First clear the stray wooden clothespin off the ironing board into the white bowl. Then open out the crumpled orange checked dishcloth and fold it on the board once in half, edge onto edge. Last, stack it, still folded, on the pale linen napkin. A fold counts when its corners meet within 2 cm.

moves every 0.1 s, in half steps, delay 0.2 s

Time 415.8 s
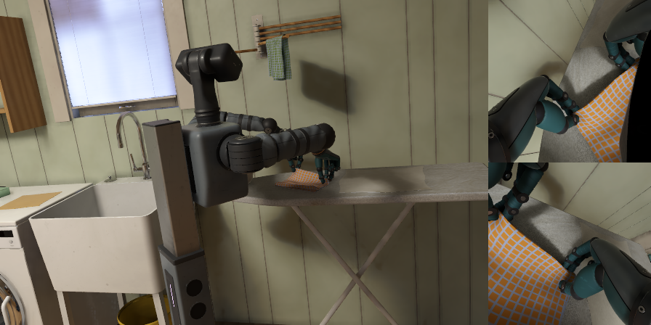C513 R568613640500600501567500574020t515524624i524559626m506560626r490540566l479539559e552555554 L544606668500600499415500447001t514470625i523455624m507454625r490457556l478458551e457543663

Ri500492499m500494500
R500506494i500493498m500493499
Rm500493499
R500504494t500506499i499498499m500497498
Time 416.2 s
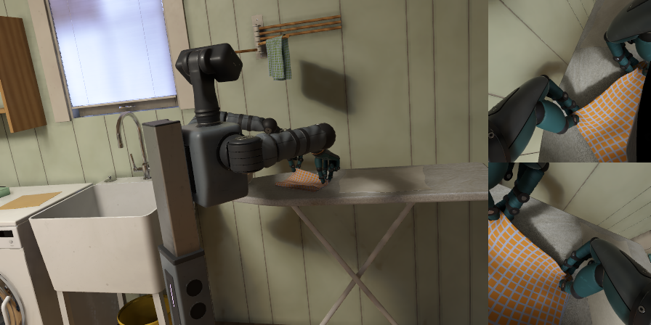C513 R568613640500600501567499574013t514525625i525552626m506555626r490540566l479539559e552555554 L544606668500600499415500447001t514470625i523455624m507454625r490457556l478458551e457543663

Rt500512498i498497499m499496497r500501499l500500499
R498502494t501517496i497495498m499493496r500500497l501500497
Rt501517496i498494498m499492496
Rt501514496i498494498r500500497l501501497
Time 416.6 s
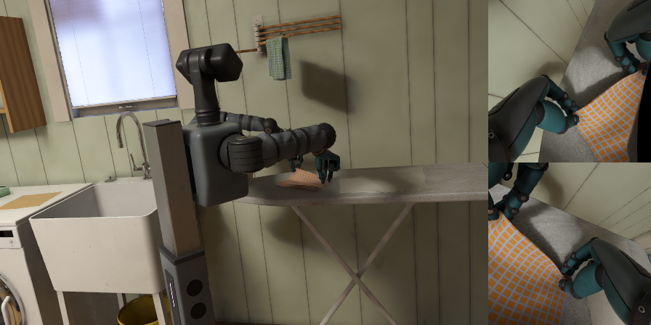C513 R568613640500600501567500574008t515527625i524548625m506552626r490540565l479539559e552555554 L544606668500600499415500447001t514470625i523455624m507454625r490457556l478458551e457543663

R500494496r500500497l501500498
R500484496t501513497m499495498l500500498
R500478496t501513497i498494498r500500497l500500498
R500476496i498494497l500500498 Lt502484495
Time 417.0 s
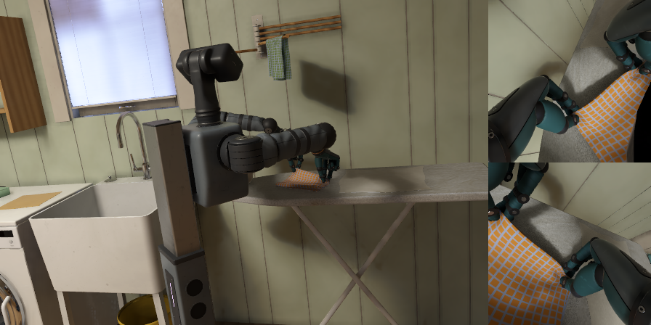C513 R568612640500600501567499574002t515531624i523547625m506548624r490540561l479540555e552555554 L544606668500600499415500447001t514470625i524455624m507454625r490457556l478458551e457543663

R502474496t501514496i498493497m500493497r500501497l500501498
R502476496l500501498
R500484496r500501498
Ri498493497r500501499l500501499
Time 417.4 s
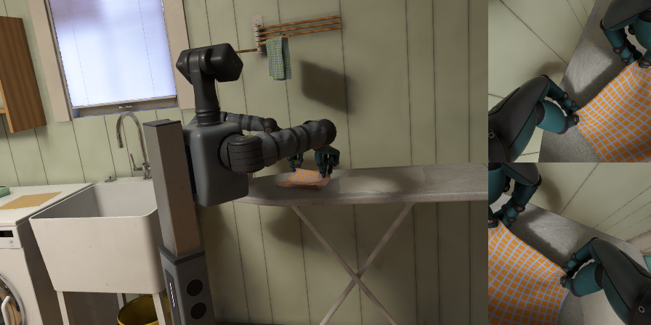C513 R568607640500600501567499574002t515532624i523548625m506549625r490540558l478540553e552552553 L544606668500600499415500447000t515470625i524455624m507454625r490457556l478458551e457543663

Rl500501499
Rr500501499
Rr500501499 L498498496
R496490494500500498500r500502499 L496490494
R490478488 L490478488
R483462483 L481460481502502500500
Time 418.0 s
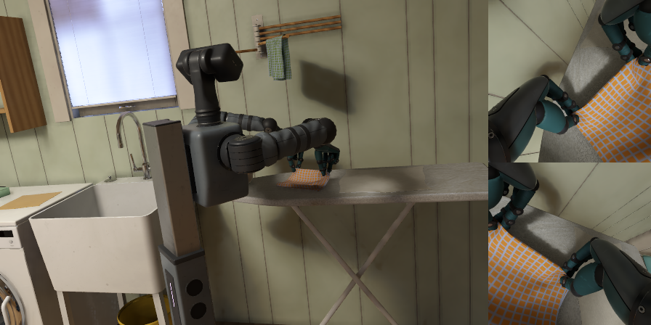C513 R568606640500600501567499574001t516532624i524547625m507549626r490542556l478542551e552551553 L544606668500600499415500447000t515470625i524455624m507454625r490457556l478458551e457543663

R477448477502498500500 L475446475502504500500
R473438473504498498500 L473438473500504500500
R473436473 L475434471500504500500
R479432471502498500500 L477430467502504498500
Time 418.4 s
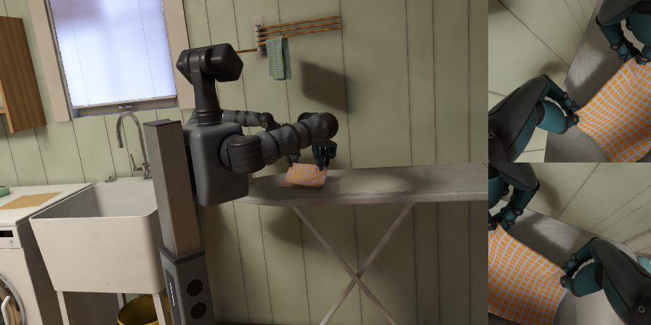C513 R565598637501600501567498575001t516532624i524547625m507549626r490543556l478542551e554546550 L541598665500600500414501449000t515470625i524455624m507454625r490457556l478458551e453541663

R485428467502498498500 L483428465502506496500e484478495
R491426460502498498500 L491426462504506496500e494470492
R498428458504498498500 L498428458504506494500
R516444453504500496500 L516444451504508494500
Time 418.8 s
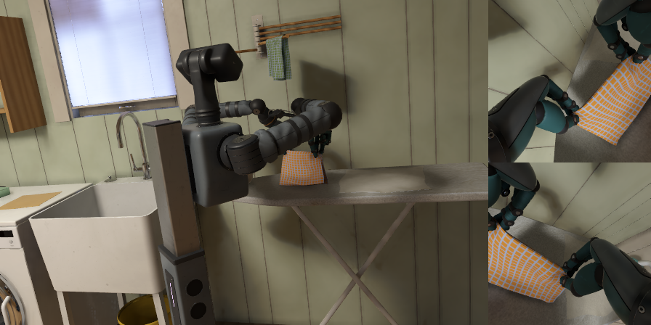C513 R561583631503600504566495575001t516532624i524547625m507549626r490543556l478542551e556538543 L536583658503600501412503452000t515470625i524455624m507454625r490457556l478458551e447537662

R534464449504502496500 L532462447504510494500
R552480444504502498500 L548478440502510494500
R562488442504504496500 L556490438502510494500
R564494440504506496500 L560494438504510494500e563476482
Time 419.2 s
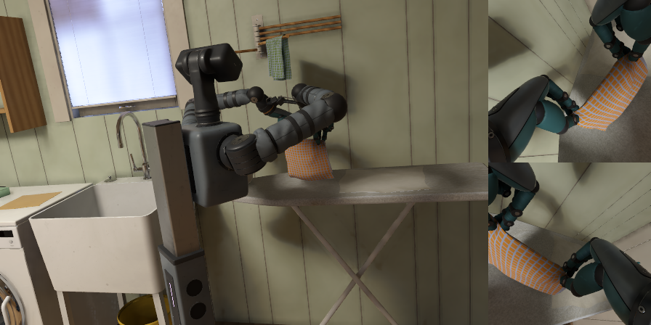C513 R564570621506600507566491575002t516532624i524547625m507549626r490543556l478542551e558532533 L539570648508600504410509457000t515470625i524455624m507454625r490457556l478458551e451531660

R562496442504506496500 L560494440502508494500e565476478
R562498446504504496500 L560496444502506494500e567482474
R562500448502504498500 L562498448502504494500
R564500450502506498500 L562500452502504496500
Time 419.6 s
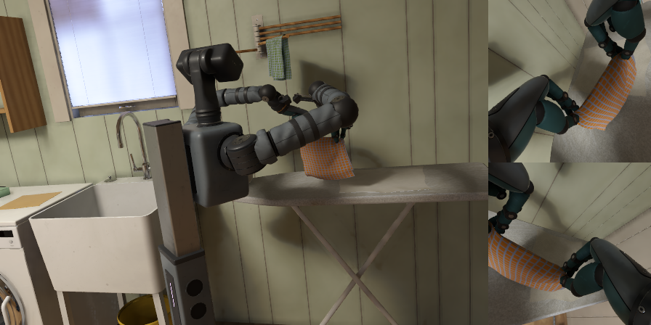C513 R579568609509599510568486572002t516532624i524547625m507549626r490543556l478542551e561534519 L553569635512599505408513464000t515470625i524454624m507454625r490457556l478458551e465526656

R562498454502506498500 L562498454500504496500
R560498458502506498500 L560500458500504496500
R559500466502508498500 L557500466
R551502482502506498500 L551502482e547504468
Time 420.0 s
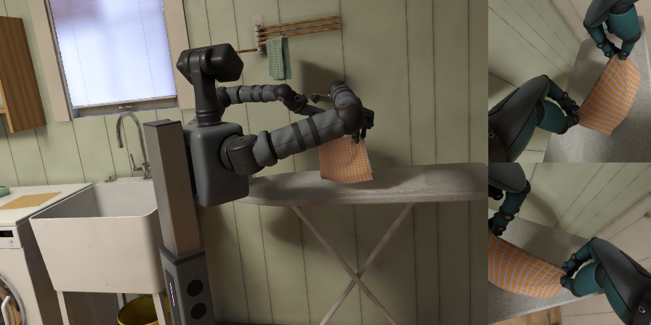C513 R594569598511599511570484569002t516532624i524547625m507549626r490543556l478542551e561538510 L568568624515599505407516467001t515470625i524454624m507454625r490457556l478458551e479524649

R544504496500506498500 L544502496e535506475
R530502505500506498500 L530504505502500498500
R516502507 L516502507
hold
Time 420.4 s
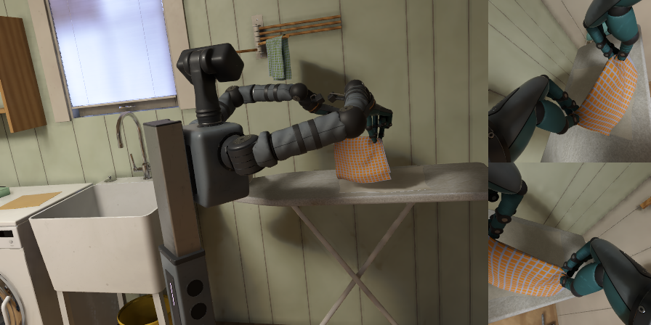C513 R606569594512599512574483565002t515532624i524547625m507549626r490543556l478542551e561539509 L580569620515599505407516468001t515470625i524454624m507454625r490457556l478458551e490524642

hold
L496500500
R498498500
hold
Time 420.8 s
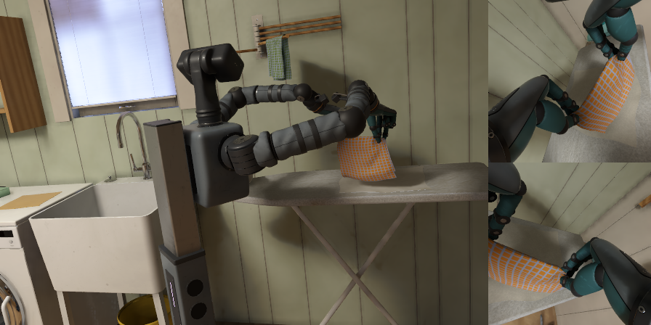C513 R609570595513598511574483564002t515532624i524547625m507549626r490543556l478542551e562540511 L583569621516598506407517468001t515470625i524454624m507454625r490457556l478458551e491525641

hold
hold
L496498502
R494500502
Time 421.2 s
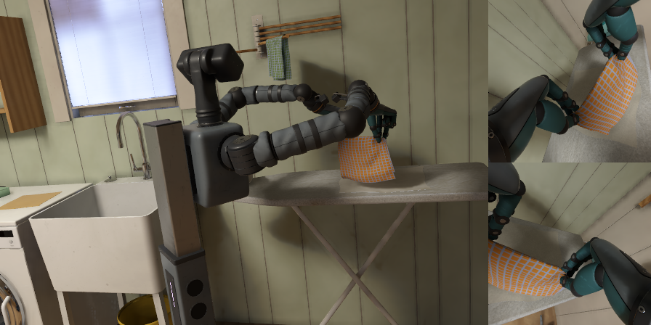C513 R609569595513598511574483564002t515532624i524547625m507549626r490543556l478542551e562540511 L583569621516598506407517468001t515470625i524454624m507454625r490457556l478458551e491525641

L496498502
hold
hold
hold
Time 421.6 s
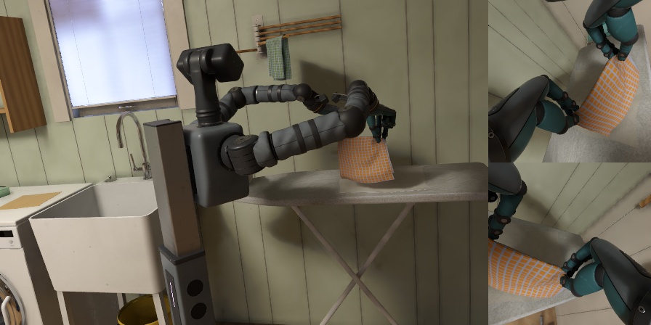C513 R609570595513598512574483564002t515532624i524547625m507549626r490543556l478542551e562540511 L583569621516598506407517468001t515470625i524454624m507454625r490457556l478458551e491525642

R496498500
L496500500
hold
hold
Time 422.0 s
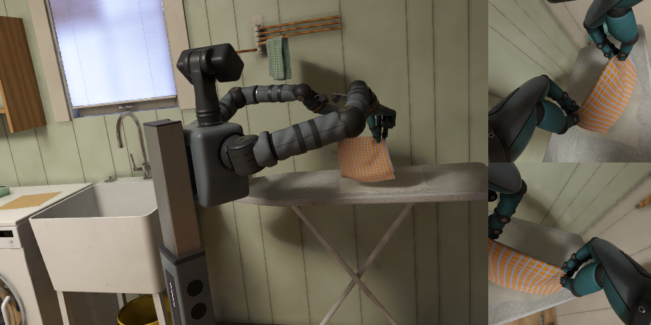C513 R609570595513598511574483564002t515532624i524547625m507549626r490543556l478542551e562540511 L583569621516598506407517468001t515470625i524454624m507454625r490457556l478458551e491525642

hold
hold
hold
hold
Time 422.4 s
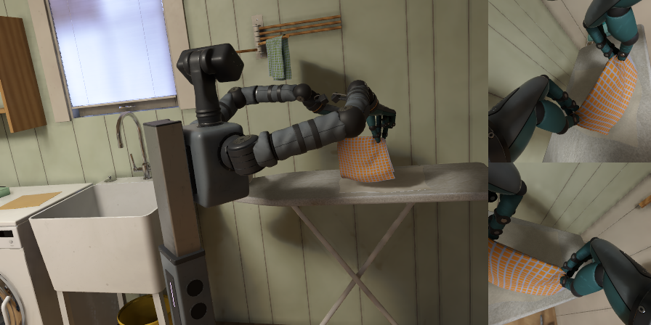C513 R608570595513598511574483564002t515532624i524547625m507549626r490543556l478542551e562540511 L583569621516598506407517468001t515470625i524454624m507454625r490457556l478458551e491525642

hold
hold
hold
hold
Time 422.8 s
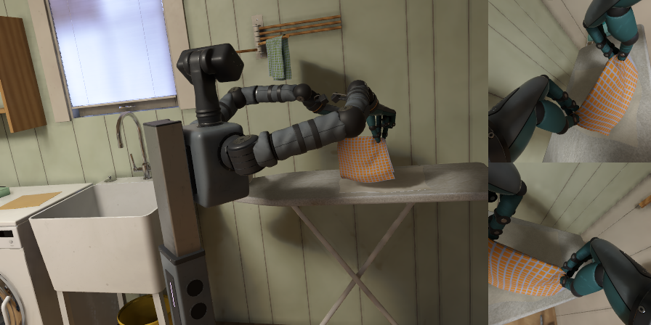C513 R608569595513598512574483564002t515532624i524547625m507549626r490543556l478542551e562540511 L583569621516598506407517468001t515470625i524454624m507454625r490457556l478458551e491525642

hold
hold
hold
hold
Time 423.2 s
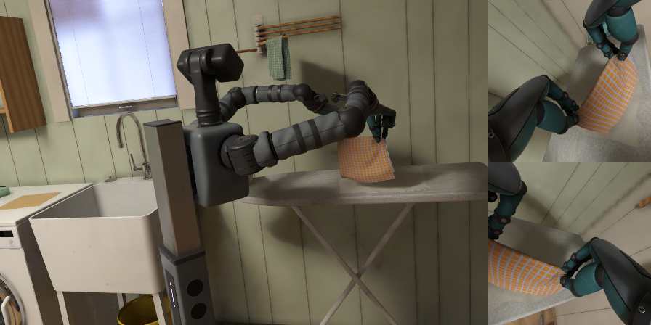C513 R608569595513598512574483564002t515532624i524547625m507549626r490543556l478542551e562540511 L583569621516598506407517468001t515470625i524454624m507454625r490457556l478458551e491525642

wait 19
Re504514510
Re506524512
R498502500
R500510502 L498506502500500498500
R500522504502500498500 L500514506
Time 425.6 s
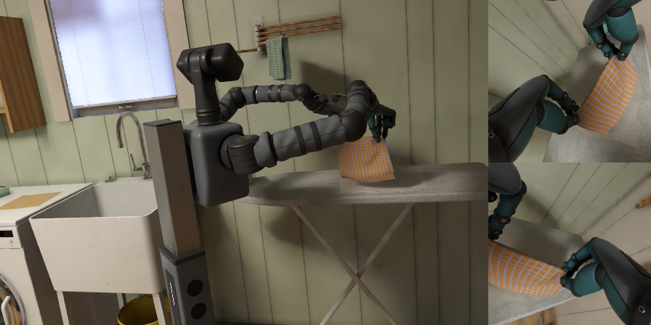C513 R609570595513598511575483564002t515532624i524547625m507549626r490543556l478542551e562542511 L583569621516598506407517468001t515470625i524454624m507454625r490457556l478458551e491525642

R504538508504502496500 L506524510500500496500
R510546512506502494500 L511530514502500494500
R515548517508502492500 L515536519504500492500
R519546523508502490500 L519538523504500490500
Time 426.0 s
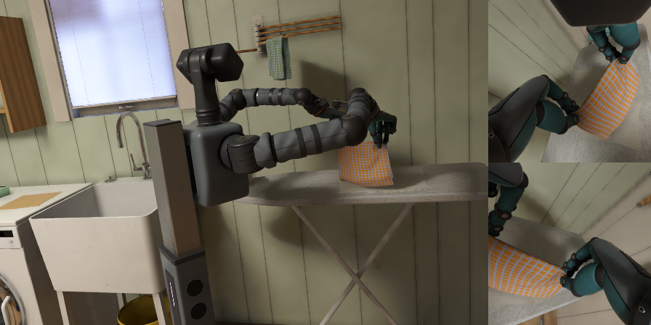C513 R610576596515598513575480563002t515532624i524547625m507549626r490543556l478542551e563545511 L584573623519598506407520468001t515470625i524454624m507454625r490457556l478458551e491527643

R523542527510502488500 L523538527502500490500
R527538529510502488500 L527536531502500490500
R529536531510502488500 L529536533504500490500
R529536533511502486500 L529536533506500488500e516530495
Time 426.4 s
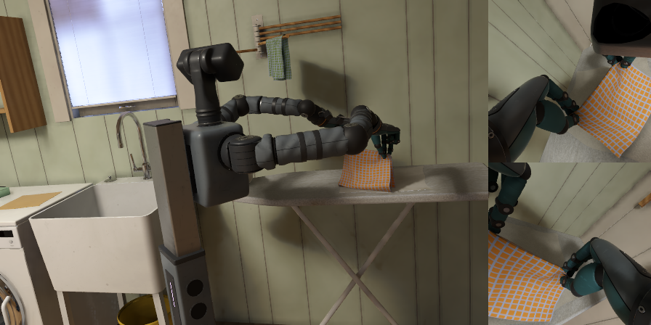C513 R616586602523595519574470561002t515532624i524547625m507549626r490543556l478542551e563551514 L590582628525596508409526469001t515470625i524454624m507454625r490457556l478458551e493533644

R529536533511502486500 L529538533504500488500
R529536529510502488500 L529540531504500490500
R527536529510502488500 L527542531504500490500
R525536529510502488500 L525542529504500488500
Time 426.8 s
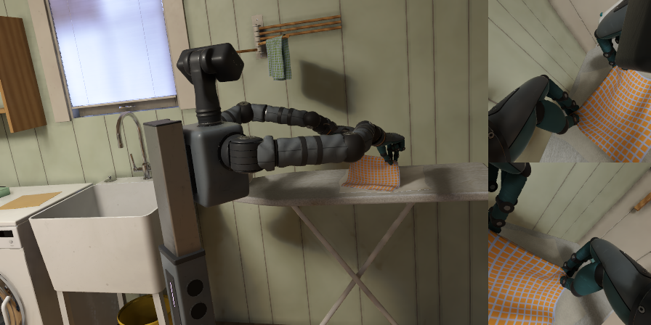C513 R623594610532591526571459557002t515532624i524547625m507549626r490543556l478542551e563558520 L598591636533594511411534470001t515470625i524454624m507454625r490457556l478458551e496540644

R525534527508502490500 L525540527504500490500
R523530523508502492500 L523536525502500492500
R519526521506502492500 L519532523502500494500
R517526519504500494500 L517532521502500496500
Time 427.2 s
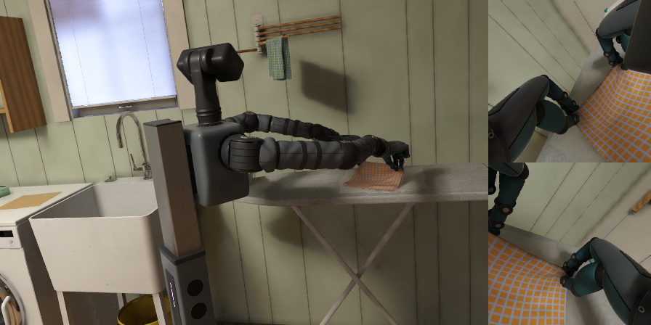C513 R630602617539587531568450553002t515532624i524548625m507549626r490543556l478542551e561565529 L605600643539591514414541471001t515469625i524454624m507454625r490457556l478458551e499549642

R517524519504500496500 L517530521502500496500
R513524518 L517526517502500496500
R504520512 L510518512502500496500
R500506504502500496500e460506565 L502512506
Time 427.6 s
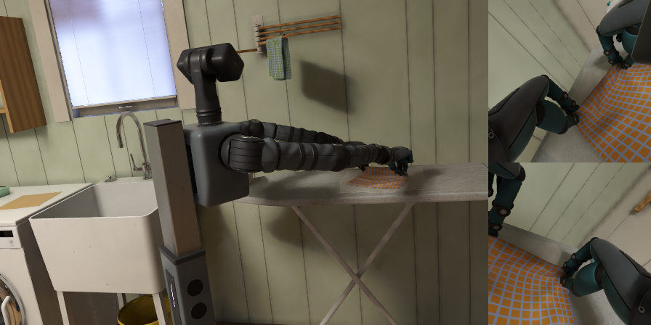C513 R636609622542584534567446552001t515532624i524548625m507549626r490543556l478542551e557569540 L610607648542590514415544471001t515469625i524454624m507454625r490457556l478458551e503556638

R500496496502502496500e470504547 L498504502
Re485502523 L496502498
R494498490500502498500
hold
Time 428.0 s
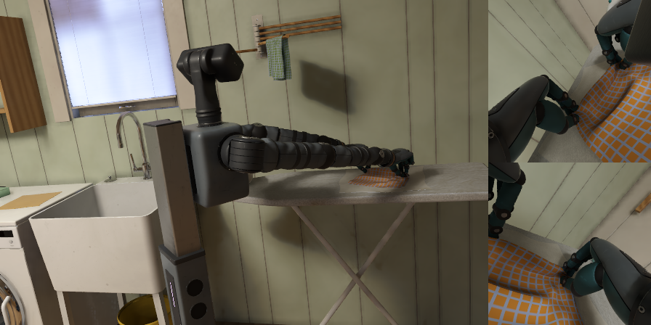C513 R637610624543583535566444551001t515532624i524547625m507549626r490543556l478542551e550569554 L612610650543589515416545471001t515469625i524454624m507454625r490457556l478458551e505560635

R492498492
hold
hold
hold
L492498494
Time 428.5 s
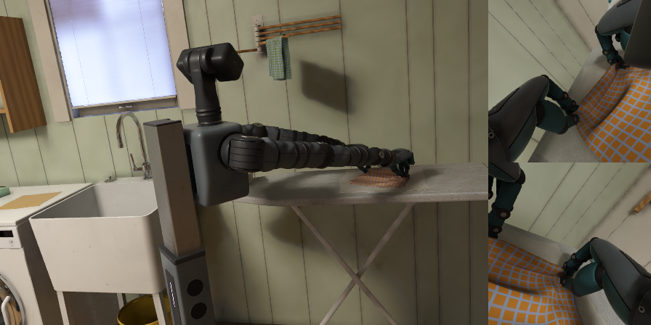C513 R637610624544583534566444550001t515532624i524547625m507549626r490543556l478542551e549569555 L612610650543589515416545471001t515469625i524454624m507454625r490457556l478458551e505560635

hold
hold
hold
Rt501511497i499496499m499496497r500500501l500500501 L494498496t501487497i499502499m499503498r500500501l500500501
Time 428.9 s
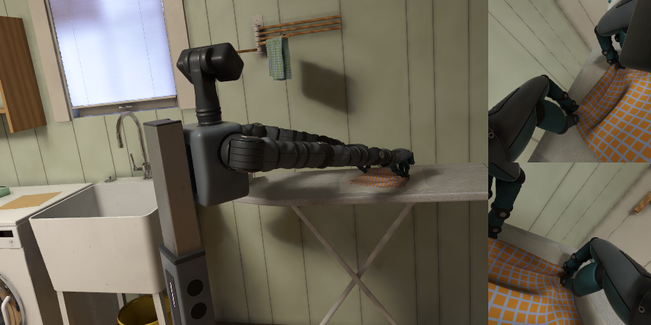C513 R637610624544583534566444550001t515532624i524547625m507549626r490543556l478542551e549569555 L612610650543589515416545471001t515469625i524454624m507454625r490457556l478458551e505560635

R492496492t500503499i501507501m500506499r500498504l500500503 Lt501495498i501491502m500491500r500502503l501502503
R492494494t500495500i501517501m500517500r500498508l501498506 L494496496t500504500i500481502m500483501r500502506l500501505
R492494494t500492500i500517500m500518499r500498508l501498507 Lt500507500i500478501m500480501r500503506l500502504
R492494494i500517499m500514500e506502490 L494496496i500484500m500484500
R492492494r500499503l500499503 Li500492499m500492499r500501503l500500502
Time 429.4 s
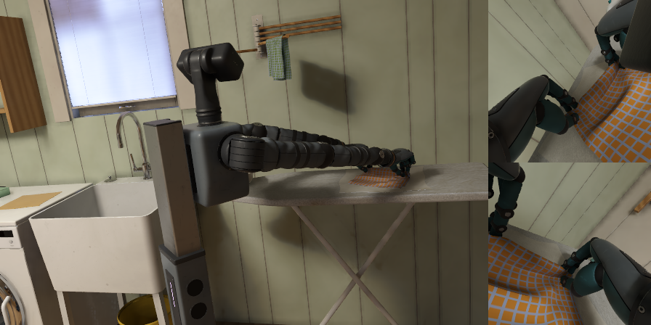C513 R638610624544583534566444550013t515531624i524557627m507560625r490541562l478540555e549569555 L612609650543589515416545472012t515469624i524443627m507442626r490459560l478460555e505560635

Ri500505500 L492496496l501500502
R490494492 Lr500499503l501500503
L494498498r500499501
R490492494e508500490 L494496498r500499501
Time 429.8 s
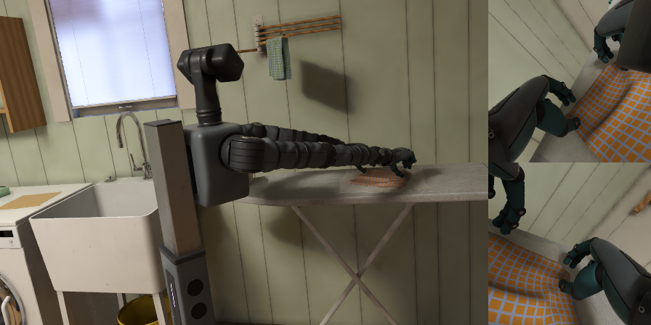C513 R638609624544583534566444550030t515524624i524570625m507569625r490540566l478539560e550569554 L611609649543589515416545472030t515475625i524431626m507430625r490461564l478460558e505559636

R488486494e517496475 L494488496
R488476492e523490467 L492476496
R488456490e527482459 L490460494
R486442489 L488446492
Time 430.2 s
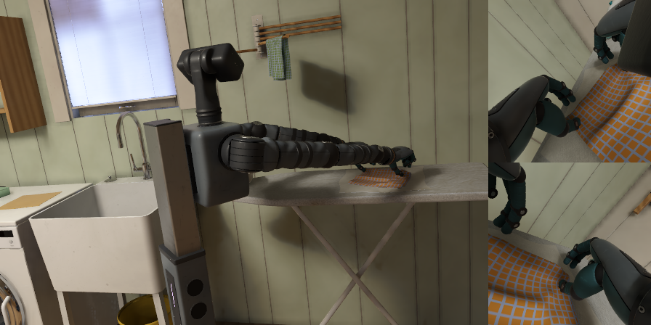C513 R638608624544583534566444551030t515524624i524570625m507569625r490540566l478539560e552568551 L612607650543589515416545471030t515476625i524431625m507430625r490460566l479460559e505558636

R477436481496500504500 L478440487498500504500
R467440473492498510500 L465440481496500510500e484440513
R452448460489498516500 L449448472495500516500
R442456446483498523500 L433456464493500522500
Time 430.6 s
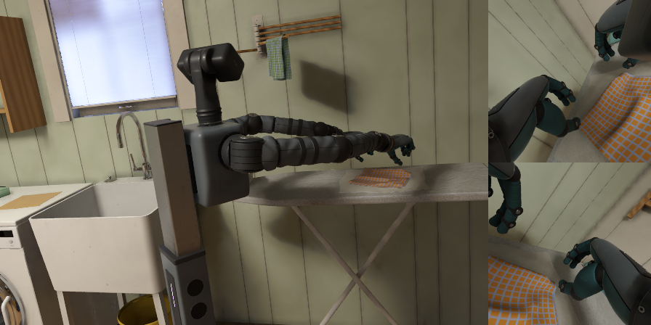C513 R636595621543584532567446551030t515524624i524570625m507570625r490540566l478539560e559562540 L609595648541590514415543471030t515476625i524431625m507430625r490460566l479460559e502551640

R436460440479498527500 L424460459491500526500
R434464438477498529500 L424464457489500528500
R432472436477496529500 L426472453491500528500e480460503
R432478434479494529500 L430480449491500526500e484462497
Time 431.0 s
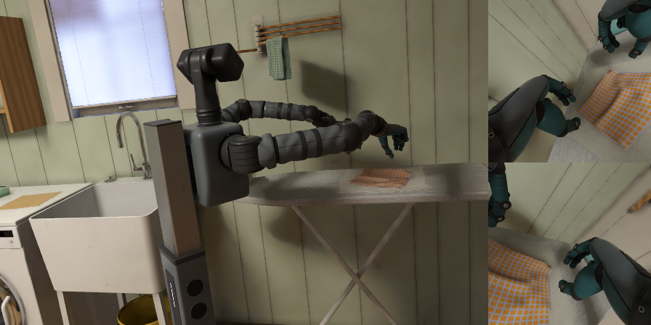C513 R623586609528594521574465557030t515524624i524570625m507570625r490540566l478539560e563552524 L594585640525596509409527469030t515476625i524431625m507430625r490460566l479460559e495537644

R434486434479492527500 L434488446491498524500e490474496
R438492440481490525500 L440492450493498522500
R450496456487492519500 L457496462495498516500
R467498473490494512500 L473498477496498510500
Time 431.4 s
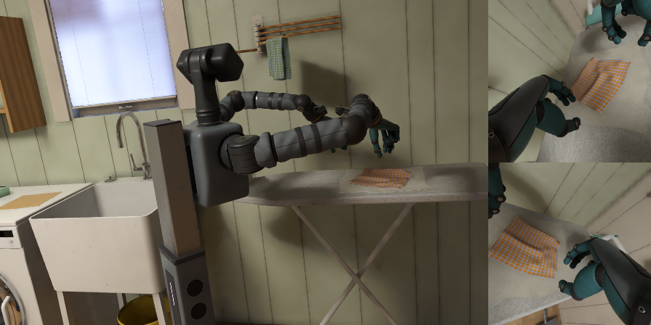C513 R609582593508600506576490564030t515524624i524570625m507570625r490540566l478539560e563545513 L578582628507600503406507467030t515476625i524431625m507430625r490460566l479460559e489528645

R484498489 L486498489
hold
hold
hold
